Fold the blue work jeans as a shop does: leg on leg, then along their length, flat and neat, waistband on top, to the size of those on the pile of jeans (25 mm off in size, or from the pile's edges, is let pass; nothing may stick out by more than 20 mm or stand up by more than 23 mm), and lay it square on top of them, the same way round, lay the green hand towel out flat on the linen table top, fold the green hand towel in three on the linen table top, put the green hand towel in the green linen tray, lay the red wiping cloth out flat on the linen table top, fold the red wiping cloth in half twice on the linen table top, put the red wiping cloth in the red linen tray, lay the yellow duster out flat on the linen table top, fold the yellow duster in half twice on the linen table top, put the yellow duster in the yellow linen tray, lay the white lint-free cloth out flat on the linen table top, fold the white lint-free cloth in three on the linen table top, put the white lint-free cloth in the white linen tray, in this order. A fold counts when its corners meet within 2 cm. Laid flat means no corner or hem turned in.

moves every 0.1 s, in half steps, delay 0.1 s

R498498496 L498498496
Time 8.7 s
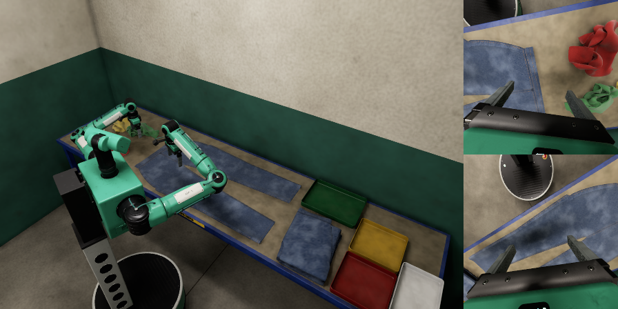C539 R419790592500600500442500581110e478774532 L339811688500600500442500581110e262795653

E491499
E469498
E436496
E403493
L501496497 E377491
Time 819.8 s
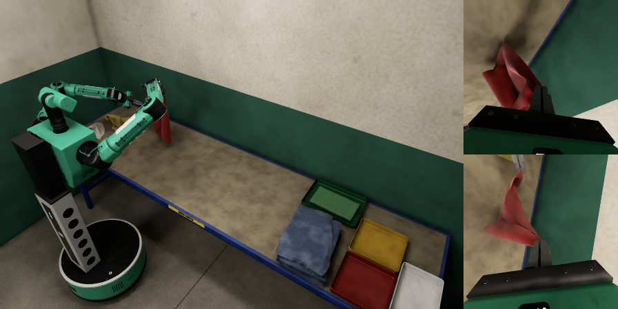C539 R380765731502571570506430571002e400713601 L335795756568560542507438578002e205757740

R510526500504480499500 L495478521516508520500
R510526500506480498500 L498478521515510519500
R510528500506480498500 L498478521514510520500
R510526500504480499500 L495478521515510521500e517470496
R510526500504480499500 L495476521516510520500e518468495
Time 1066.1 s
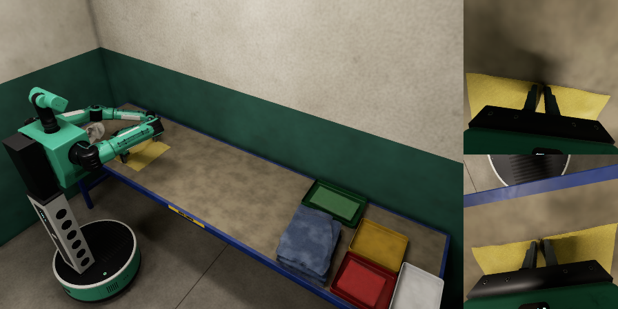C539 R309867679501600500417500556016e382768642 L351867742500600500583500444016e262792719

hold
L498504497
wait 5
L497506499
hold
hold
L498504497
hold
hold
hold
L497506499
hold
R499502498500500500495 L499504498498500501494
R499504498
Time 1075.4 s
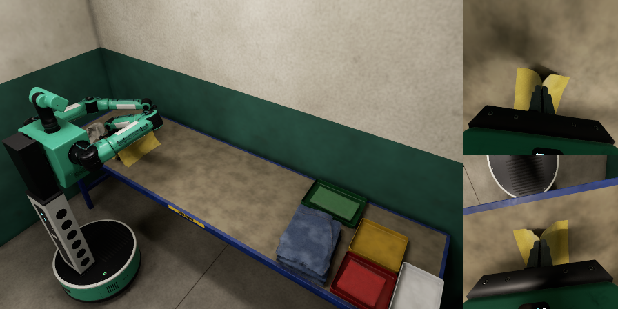C539 R302841681496600502418495557003e382755641 L345841745496600503582505443002e256779726

R464462507503500505500 L466460506503500505500e480474513
R461466506503500505500e483486511 L463464505502500506500
R458468506503500505500 L460466505502500506500
R457470507503500505500 L457470504503500505500
R454476506503500505500 L456476505503500505500
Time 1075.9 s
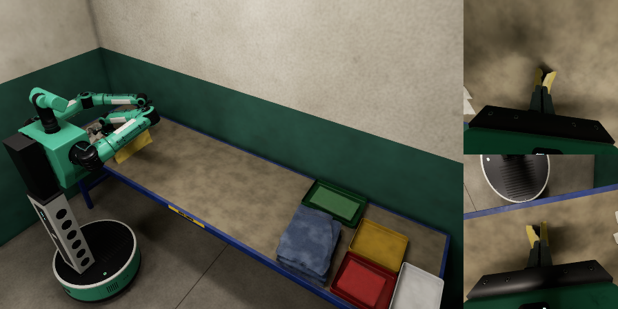C539 R292832683492600505418490557003e378750644 L335831746492599506582510443002e248773730

R452478508 L452478508503500505500
R452484508502500503500 L452484508502500503500
R451488509503500505500 L451488509502500503500
R451492509503500505500 L451490509503500505500
R449492507505500504500 L451492509
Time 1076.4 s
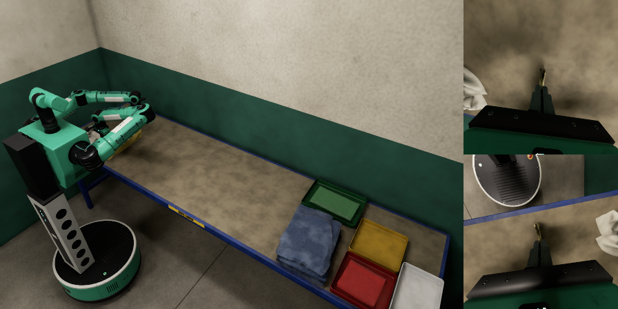C539 R279827686488599507419486556003e370749649 L322827749488599508581514444002e237770734

R452494508 L452494508502500503500
R460496505502500503500e471500517 L460494505
R471498503 L472494504501500504500e483492504
R486496500 L486496500
hold
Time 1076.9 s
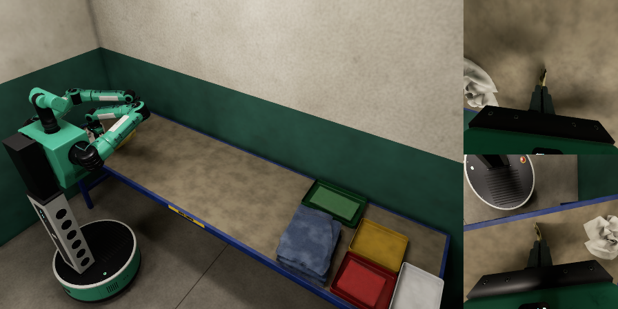C539 R268826688486599509419483556003e362749655 L312826751486598510581517444002e228769737

hold
hold
L499498498
hold
hold
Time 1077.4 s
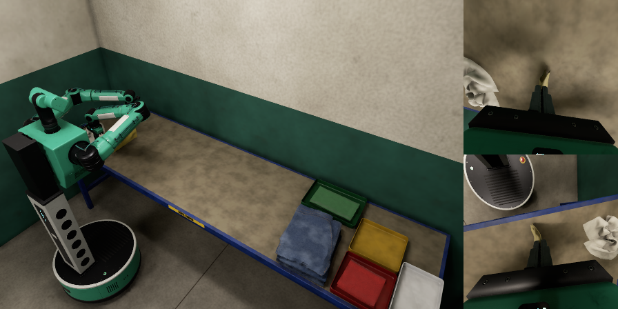C539 R268826688486599509419483556003e362749655 L312826751485598509581518444002e227768737

hold
R502500496
hold
R501498497
hold
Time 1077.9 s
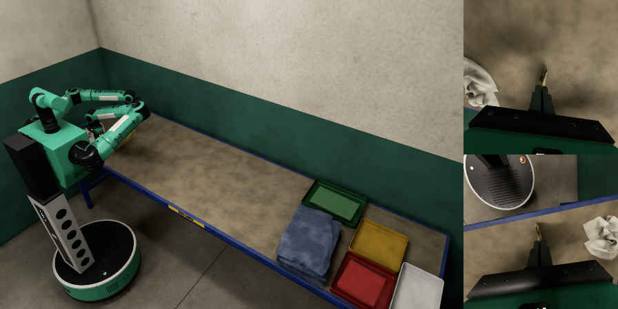C539 R269827688486599509419483556003e362749655 L312826751485598509581518444002e227768737

hold
hold
hold
hold
hold
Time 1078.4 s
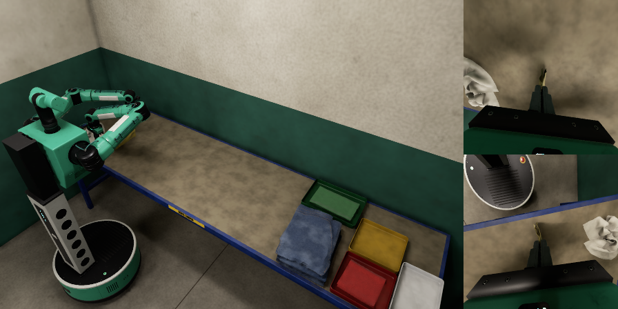C539 R269826688486599509419483556003e362749655 L312826751485598509581518444002e227768737

hold
hold
hold
hold
hold
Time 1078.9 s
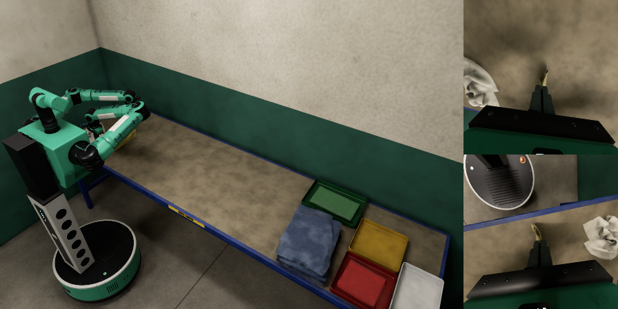C539 R269826688486599509419483556003e362749655 L312826751485598509581518444002e227768737

hold
hold
hold
hold
hold
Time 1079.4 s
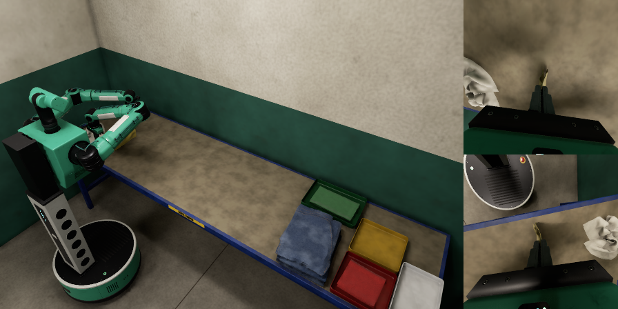C539 R269826688486599509419483556003e362749655 L312826751485598509581518444002e227768737

hold
R504506495 L504506495
R507514493501500502500 L507514493503500501500
R511522491504500502500 L508522490504500502500
R512524490505500504500 L511524488503500505500
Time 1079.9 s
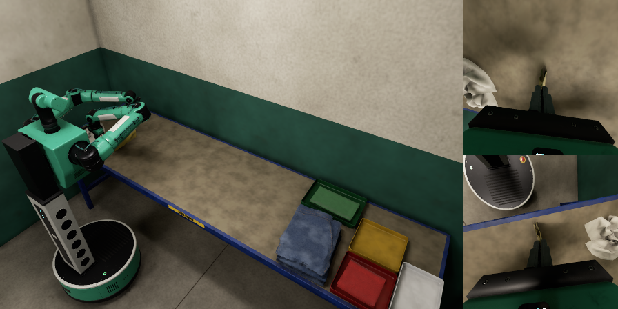C539 R270829687485598510419482556003e363750655 L313829750485598510581518444002e228769737

R516522487504500507500 L516524485503500505500
R522518486504500507500 L521520484503500505500
R524514482506500506500 L524514482506500506500
R527508480506500506500 L526508481506500506500
R526506478503500505500 L526504478504500507500
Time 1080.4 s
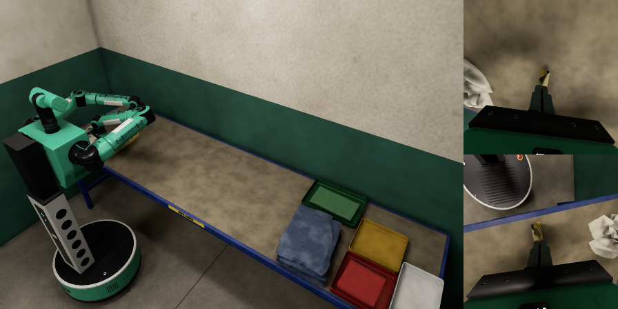C539 R275834684480597514420476555003e370754651 L318834747480597514580524445002e235772735

R526506478503500505500 L526504478504500507500
R526506478504500507500 L527506480504500507500
R525508479504500507500 L526508481504500507500
R524512482504500507500 L526512481506500506500
R522514483504500507500e533514471 L523514480505500504500
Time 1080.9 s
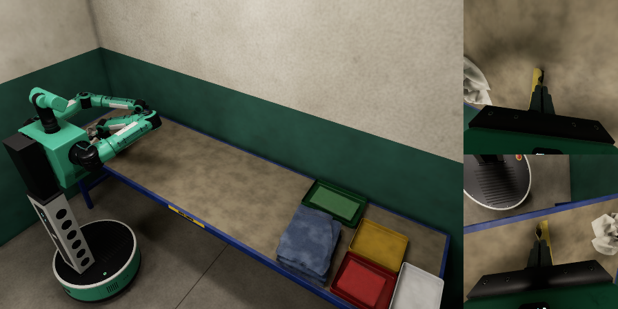C539 R282836679475595518422469554003e380757644 L325837742474595517578531446002e246773731

R522518483503500505500 L521516481503500505500
R521520484503500505500 L521518484504500507500
R520522482503500505500 L521520484504500507500
R520520482504500507500 L519520485505500504500
R520520482504500507500 L519520485505500504500
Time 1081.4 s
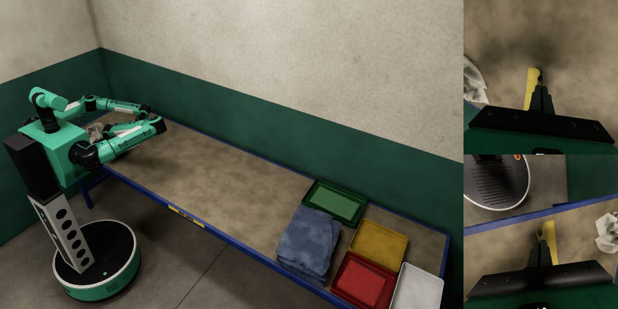C539 R288842675469593521424463553003e387762636 L331842738469593521576537447002e255775727

R518520483503500505500 L518520483503500505500
R519522485505500504500 L518520483504500507500
R517522486505500504500 L518522483506500506500
R516524485503500505500 L519522485505500504500
R517524486503500505500e521518467 L516522487503500505500
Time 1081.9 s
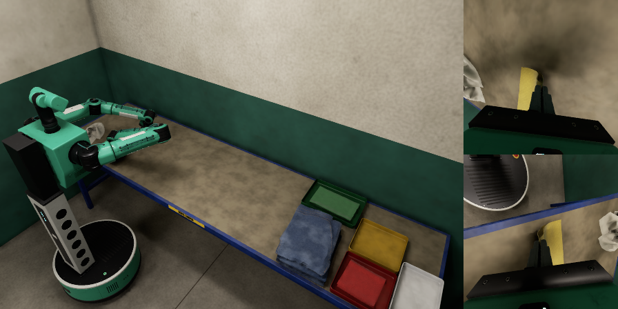C539 R293847671465591524425458551003e394769628 L336848734465590524575543449002e264779721

R517524486504500507500e521518467 L516522487503500505500
R517524486503500505500 L516522485505502504500
R516524485503500505500 L514526486504502507500
R516518487503500505500 L516518487503500505500
R515524483503500505500 L516524485503500505500
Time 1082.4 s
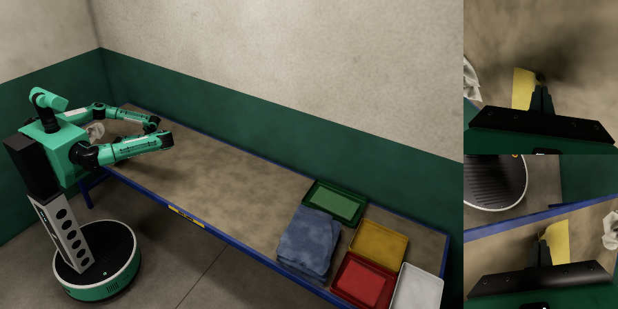C539 R299855668460587528428451549003e400774619 L342855731460587527572549450002e272783714

R514524486503500505500 L516524485
R517524486502500503500 L516522487504500502500
R517524486502500503500 L516522487504500502500
R517524486 L516522485
R517522486503500501500 L516520485501500502500
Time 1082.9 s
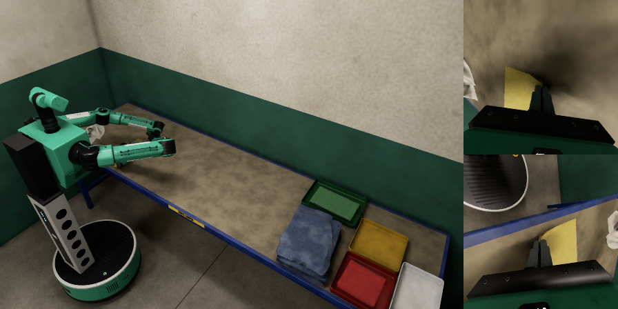C539 R304862664457585529430448548003e404780610 L347862727457585530570552452002e280788705

R514516488 L514514488501500502500
R511508491 L509510489
R506504494
L497500499
hold
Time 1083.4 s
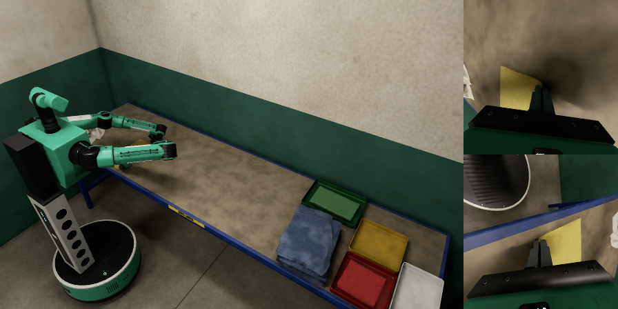C539 R307865661456585530430447548003e406782604 L350865724456585530570553452002e285791698

hold
R497498499
hold
R496498501
R494498502 L494496499
Re500494507
Le507496496
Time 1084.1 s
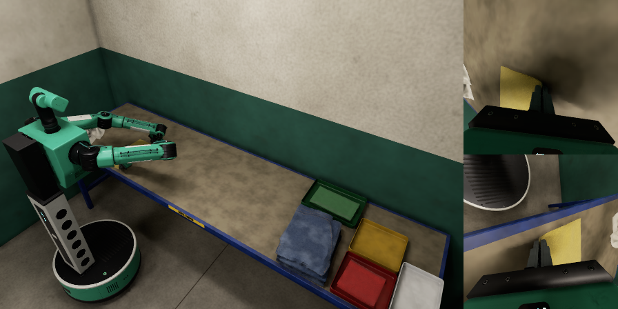C539 R307865662457585530430447548003e406782604 L350865725456585530570553452002e285791698

hold
hold
hold
hold
R497498499500500500505 L497498499500500500514
R499496498500500500509 L497496499500500500509
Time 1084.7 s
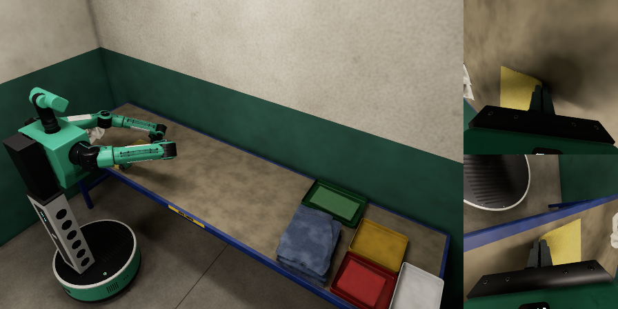C539 R307865662456585530430447548003e406782605 L350865725456585530570553452002e285790699

R501494497 L498494497
R501494497500500500506 L498494497500500500507
L499494498
R499496498 L501496497
R506496494499500498500 L504496492499500498500
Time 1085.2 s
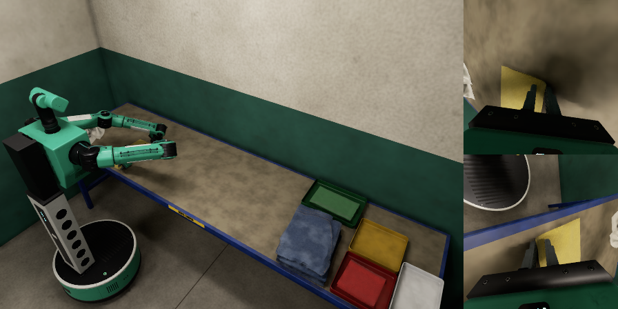C539 R307864661456585530430447548018e406781604 L350864724456585530570553452018e286790698

R511498491498500497500 L509498489498500497500
R514498488498500497500 L511498488497500495500
R514498488498500497504 L511498488
R512498490497500495500 L511498488499500496500
R511500488497500495500 L511498488498500494504
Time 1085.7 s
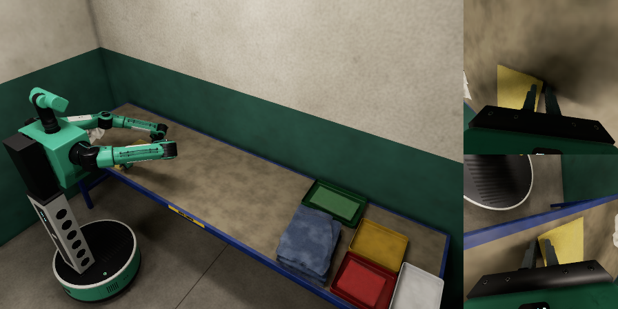C539 R311864659458586529429449549019e407779602 L354864722458586528571551451018e288790696

R511500488497500495500 L512496490497500495500
R512496490497500495500 L512494490497500495500
R508482490493500490500e499470513 L509482492493500490500
R503468491490500485503e494456528 L506468498490500485500
R497462492488500482500 L503460505489500483500
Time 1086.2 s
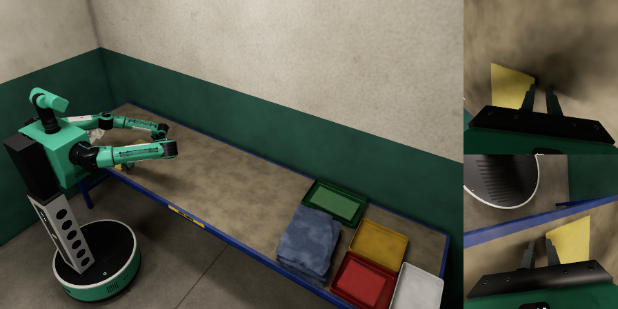C539 R315862656463589526426455550022e408774601 L358863719463589525574545449022e288790696

R497460492488500482503 L504458502488500482505
R501462490489500483500 L506460498488500482500e479476533
R501462490489500483500 L507460500489500483500
R501462490486500483500 L506460498487500484500
R499464491487500484500 L503464498487500484500
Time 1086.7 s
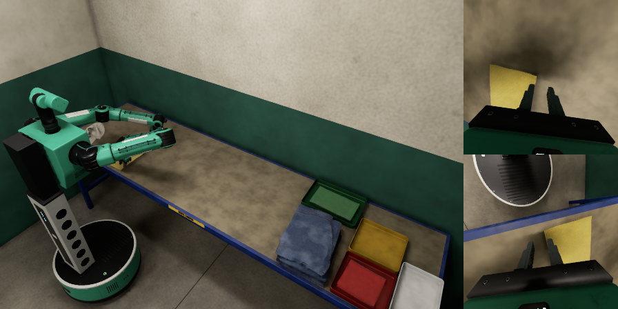C539 R315853654476596517421471554028e404762610 L360854720477596517579529446027e280783707

R497476495493500490500e485466522 L501474502492500488500
R498492497497500495505e492484510 L500490500497500495506
R499498498499500498500
L498498497500500500497
R497498499500500500497
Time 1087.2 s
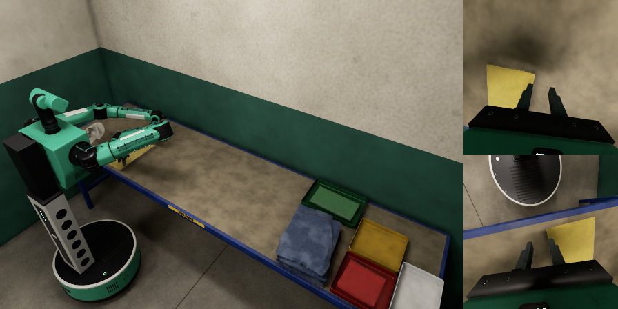C539 R315847653486598510419483556033e401755615 L361848720486598510581517444033e277782711

hold
hold
hold
hold
R511496505501492497500 L489496505499490498504
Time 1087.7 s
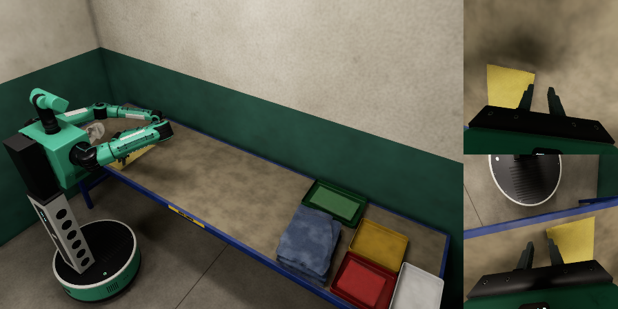C539 R315847653486598510419483556030e401755615 L361848720486598510581517444029e276782711

R524492511499482496503 L481492510499482496503
R536488515498474494500 L473488518499474496500
R544484516498468494500 L471484521498468494500
R549484516497466492500 L468484524499466491500e465494530
R550486517499466491503 L467484522499466491503
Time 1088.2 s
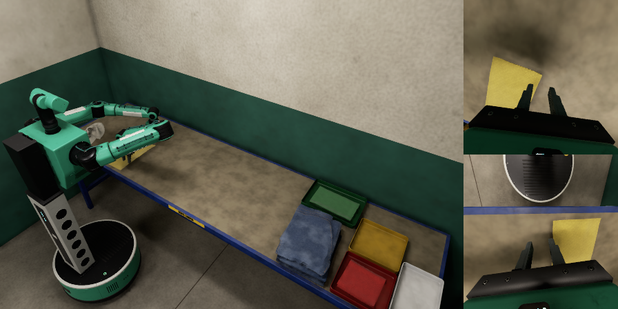C539 R325845657488599506408487537033e402751611 L356845724488599506592513463032e271782716

R548486519499466491500e502478484 L467484522497466492500
R548484519499466491500 L469486523497466492500
R548484519499466491500 L469486523497466492500
R548486519499466491503 L468486521498466494504
R548486521497466492500 L467486522498466494500
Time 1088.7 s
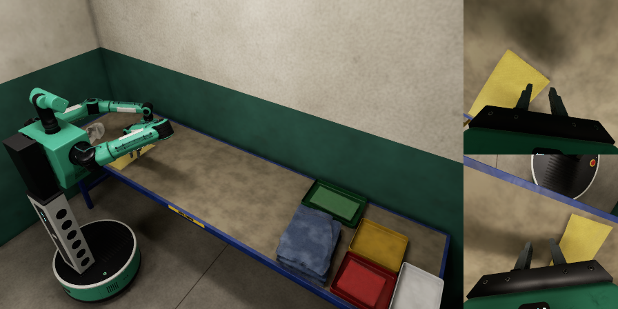C539 R338841662494600502400494507039e404746605 L348842730494600502600506494040e259781724

R544488524497466492500 L466488520500466493500
R541490533500464493500 L464490519498464494500
R538490542501464494503e494494513 L465490516499466496500
R534492552499466496500 L464492514499466498500
R530496559499466498500 L464494514500466500504
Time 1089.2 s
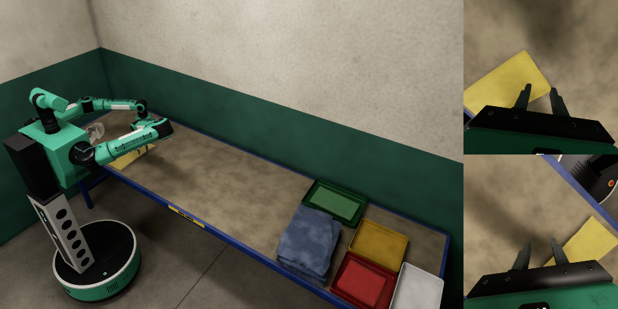C539 R349839669499600500403499477042e404745604 L340840735499600500597501523039e247781730

R526500564500464500500 L461498514500464500500e470498513
R525500567502464499503 L462498511500464500500
R525498567502466499500e483512540 L461496509500466500500
R525496567502466499500e483512543 L461496509500466500500
R525496567502464499500e483516543 L461496509500466500500
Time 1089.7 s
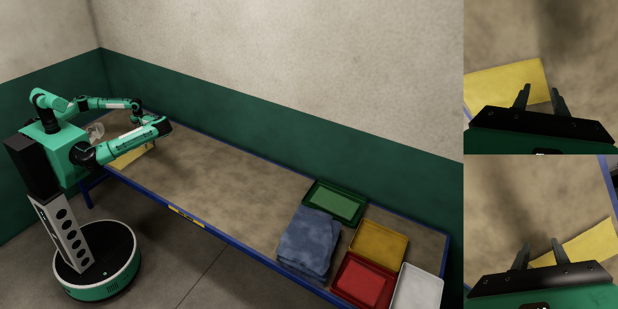C539 R358839689500600500417500444045e401747613 L329839739500600500583500556043e237781734

R524498566502464499500 L463498510500464500504
R524500566502466499500 L463500510500464500500
R526498564500466500503 L462498508500466500500
R520498552500472500500 L468498507500474500500
R513498537502480499500 L479498504500480500500
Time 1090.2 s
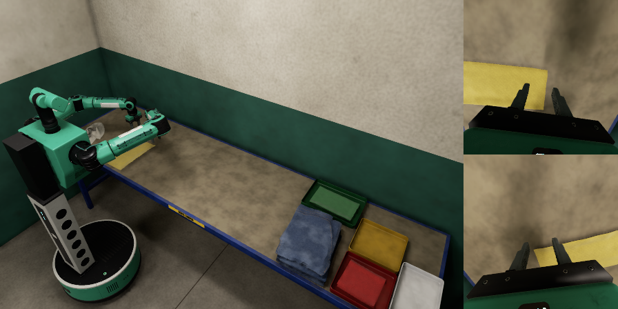C539 R365839707499600499439499420048e396752623 L320839742500600500560500580047e227782736

R507498517502490499500 L490498499
hold
hold
R499498498 L499498498
hold
hold
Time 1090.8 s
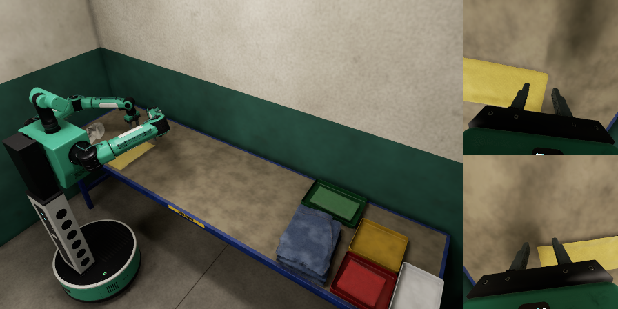C539 R366839711500600500445500417048e394754626 L318839742500600500555500583047e225782736

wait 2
L502498499
hold
L499498498
hold
B496502500
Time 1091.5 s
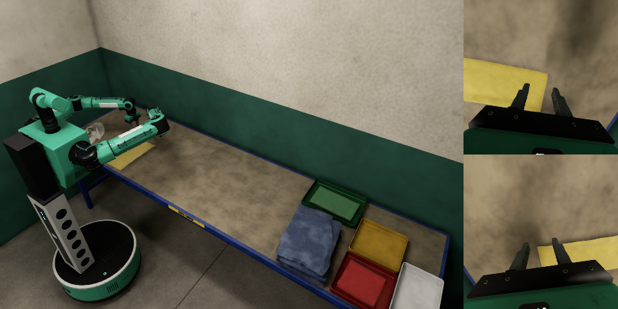C539 R366839711500600500445500417048e394754626 L318839742500600500556500583047e225782736

B486506499
B471510498
B458514497
B450517497
B448519496
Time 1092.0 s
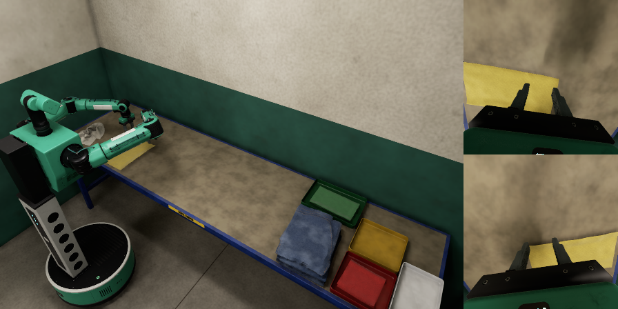C539 R355839701500600500444500417048e385754618 L307839733500600500556500583047e216782730

B453517497
B461514497
B474509498
hold
hold
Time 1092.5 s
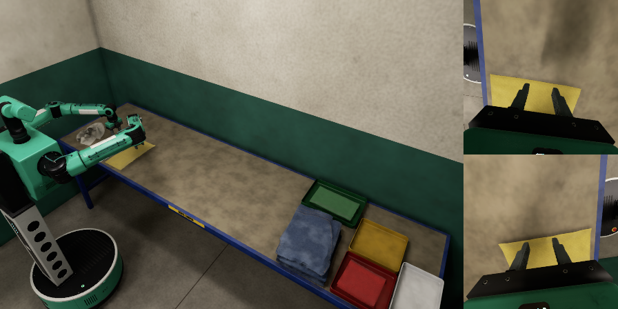C539 R338838687500600500443500418048e366754603 L291839719500600500557500582047e199782715

hold
hold
hold
hold
hold
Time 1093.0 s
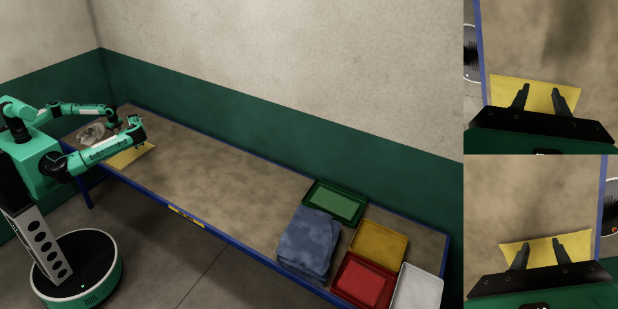C539 R339838687500600500443500418048e366754602 L291839719500600500557500582047e198782715

hold
hold
hold
R485526506 L511528488500500500504
R473558514500500500504 L523558480
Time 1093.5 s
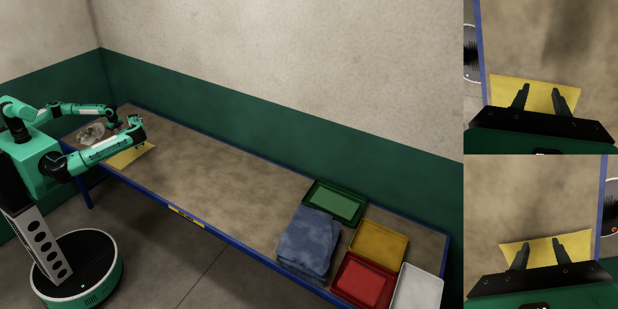C539 R339839687500600500443500418048e366754602 L292839719500600500557500582050e198782715

R469574519 L529572475
R469570519e474542540 L529568475
R468568517e471540539 L528568474e535534484
R471564515502500499500e473542535 L525562476e532530483
R482538510 L516536484501500497503e523518487
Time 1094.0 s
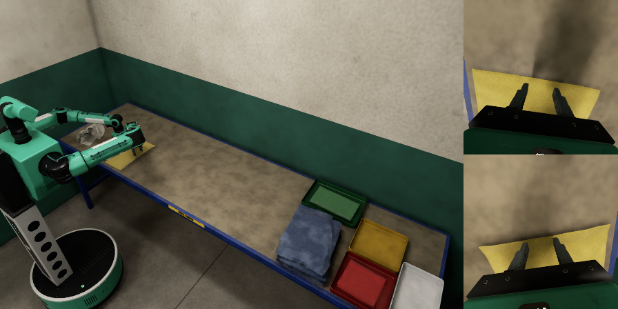C539 R331858693500600499443499418052e360764611 L300859713499600500557500582051e206792712

R492514503502500499503
R499498498 L499496498502500499495
R498498497500500500495
L500498500500500500500
L500498500
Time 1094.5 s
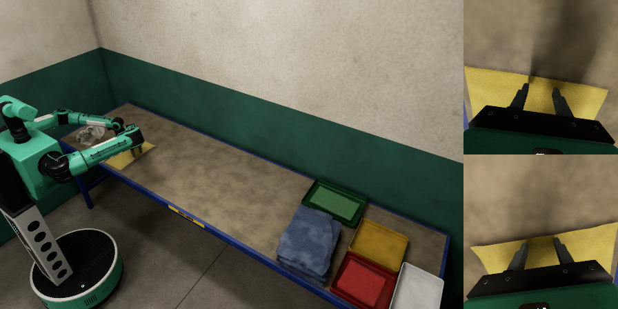C539 R329862693500600500443500418054e358767614 L301862712500600500557500582049e208794710

hold
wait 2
R501498497
R502498496
hold
hold
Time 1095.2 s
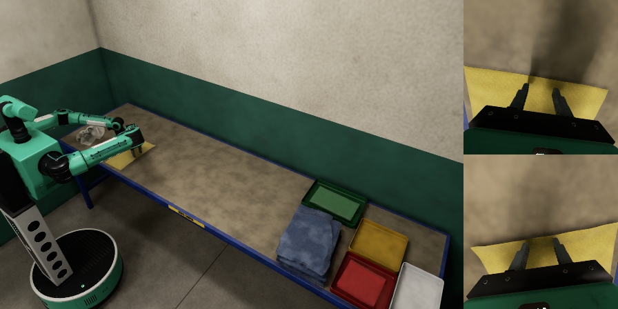C539 R330862693500600500443500418050e359767613 L301862712500600500557500582049e209794710

hold
R496508498 L499510498
R493518500 L499520498
R493518500 L499518498
R496512501 L499510498
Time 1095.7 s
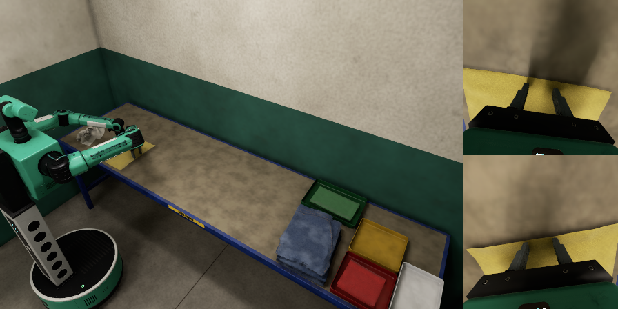C539 R329864693500600500443500418050e358769614 L301864712500600500557500582049e209795710

R499508498 L499506498
R499506498 L499504498
R499504498 L499504498
R496504498
L499500498
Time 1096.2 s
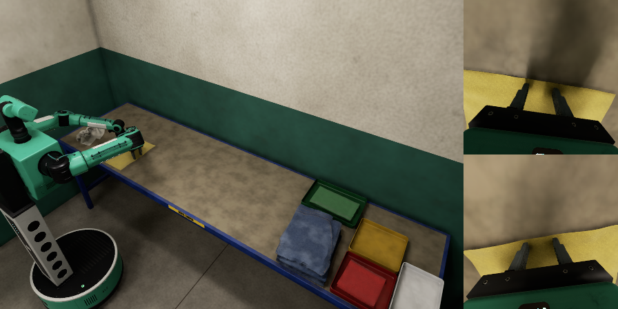C539 R329867694500600500443500418050e358770615 L301867712500600500557500582049e209796709

L499500498
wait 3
R503502498500498500500 L499502498
hold
R503504498 L499504498
hold
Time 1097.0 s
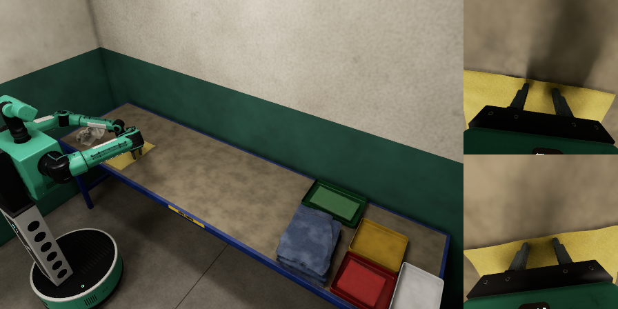C539 R329867694500600500444500417050e358771614 L301867712500600500557500582049e209796709

hold
R501504497500500500494 L499504498500500500495
L499506498
hold
hold
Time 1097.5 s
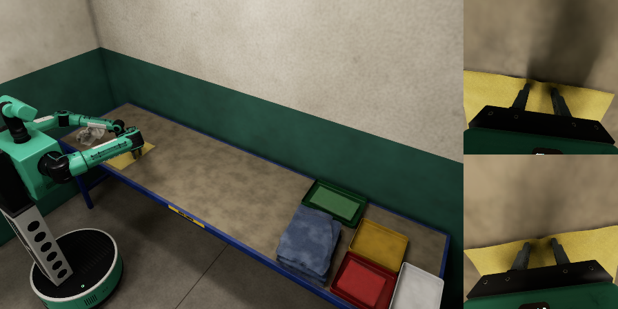C539 R329867694500600500444500417044e358771614 L301867712500600500557500582044e209796709

L499504498
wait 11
R501506497
hold
R501504497 L500506500
hold
hold
L497504499
hold
hold
hold
L499506498
hold
hold
hold
R501506497 L499504498
hold
R501504497
hold
L497506499
hold
L499504498
hold
hold
L499506498
hold
hold
R501506497 L497504499
hold
R501504497 L499506498
hold
hold
hold
L499504498
hold
hold
R501506497500500500495 L499506498500500500494
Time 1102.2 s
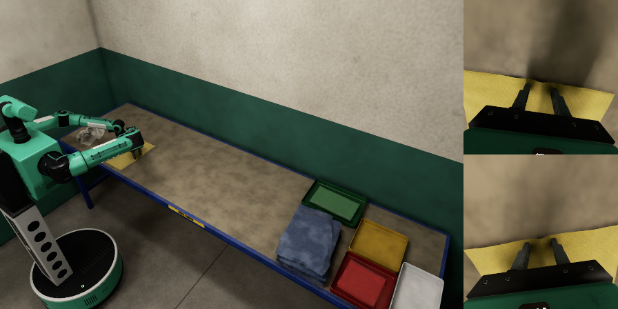C539 R329867694500600500444500417044e358771614 L301867712500600500557500582044e209797709

R501504497
hold
hold
L497504499
R501506497
hold
R501504497
L499506498
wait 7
L497504499
hold
hold
L499506498
hold
hold
hold
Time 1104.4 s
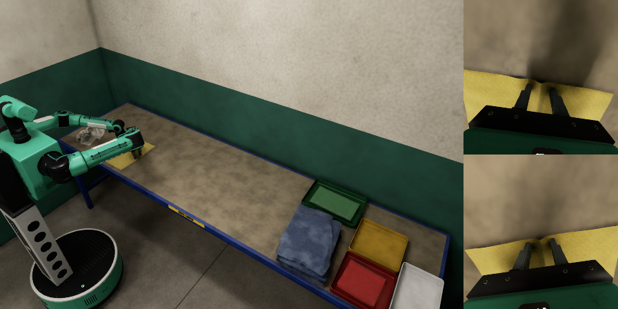C539 R329867693499600500444500417039e358771614 L301867712500600500557500582039e209797709

R501506497
hold
R501504497
hold
L497504499
hold
hold
L499506498
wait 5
R501506497 L497504499
hold
R501504497
L500506500
hold
hold
hold
L497504499
hold
L497506499
hold
hold
hold
hold
R501506497499500498494 L497506499500500500494
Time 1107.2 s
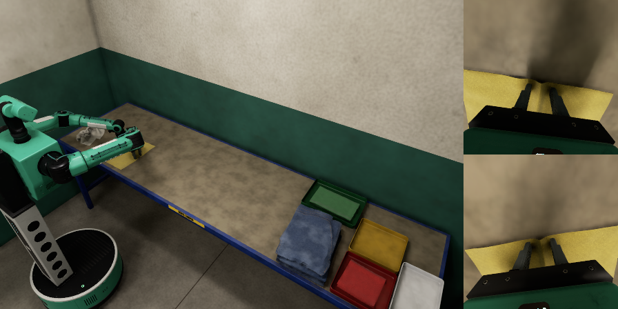C539 R329867693499600500444500417039e358771614 L301867712500600500557500582039e209797709

hold
R501504497
hold
hold
hold
